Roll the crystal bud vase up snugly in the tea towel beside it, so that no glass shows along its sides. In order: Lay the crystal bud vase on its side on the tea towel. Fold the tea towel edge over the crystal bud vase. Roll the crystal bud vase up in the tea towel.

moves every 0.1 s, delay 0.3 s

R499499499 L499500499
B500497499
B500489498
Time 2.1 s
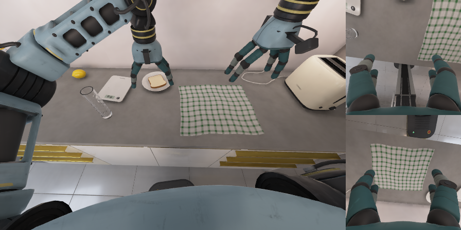C555 R559555328500600500401500488112t519434631i519566631m481566631r481434631e601500263 L481568335500600500599500512112t519566631i519434631m481434631r481566631e421539296

B499478495
B499467493
B498458491
B498450489
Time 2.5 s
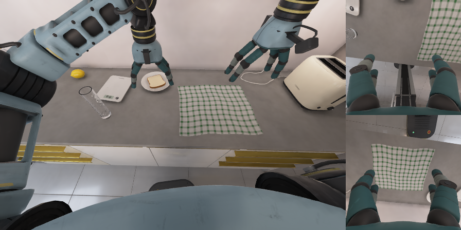C555 R560554328501600500401500488112t519434631i519566631m481566631r481434631e603500263 L482568336500600500599500512112t519566631i519434631m481434631r481566631e423539296

B498445488
R500500498 L500499498 B498442487
B498441487
B498442487
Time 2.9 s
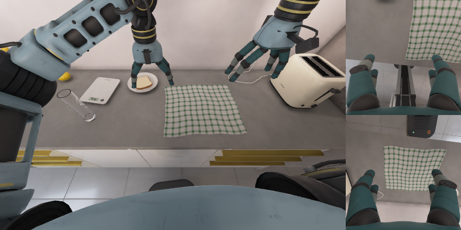C555 R559554328500600500401500488112t519434631i519566631m481566631r481434631e601500263 L481568336500600500599500512112t519566631i519434631m481434631r481566631e421539296

B498446488
B498452490
B498460492
B499469493
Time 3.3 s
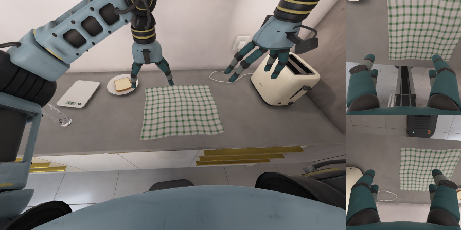C556 R559555328500600500401500488112t519434631i519566631m481566631r481434631e601500263 L481568335500600500599500512112t519566631i519434631m481434631r481566631e420539296

B499480495
B500491498
hold
hold
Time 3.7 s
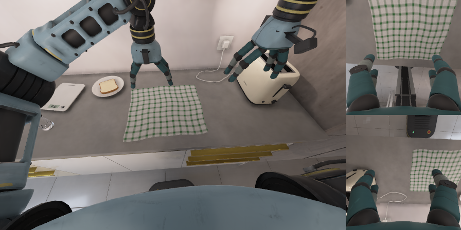C556 R559555328500600500401499488112t519434631i519566631m481566631r481434631e599500263 L480568335499600500599501512112t519566631i519434631m481434631r481566631e419539296

hold
hold
hold
hold
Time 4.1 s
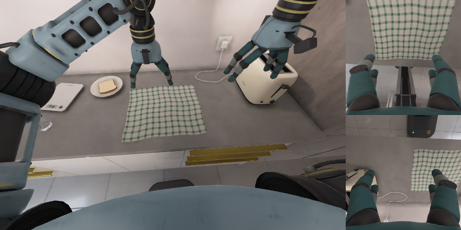C556 R559554328500600500401500488112t519434631i519566631m481566631r481434631e602500263 L481568335500600500599500512112t519566631i519434631m481434631r481566631e422539296

hold
hold
hold
L500501499500501499500
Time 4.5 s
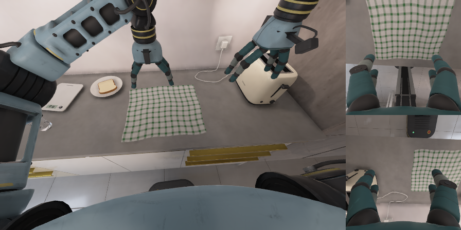C555 R559555328500600500401500488112t519434631i519566631m481566631r481434631e601500263 L481568335500600500599500512112t519566631i519434631m481434631r481566631e421539296

L502504500500502496500
L503509503500504492500e492507498
L505515505501506487500
L506521508501507481500e480515495
